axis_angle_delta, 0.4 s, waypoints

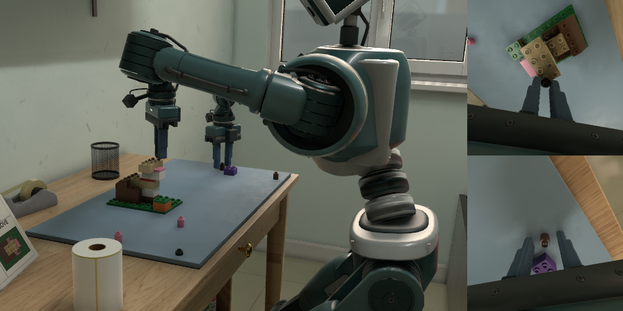R 434 -362 32, 0 0 -100, -42 -91 0, 36. L 462 -2 140, 0 0 -100, 71 -71 0, 15. Base. Camera -134 1160 449, 32 -92 -23, -94 -34 4

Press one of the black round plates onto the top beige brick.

right position: 0.0 0.0 0.0
left position: 0.1 0.3 -0.4; rotation: -0.32 0.95 -0.02 0.1; gripper: 0.0
base: 0.0 0.0 0.0
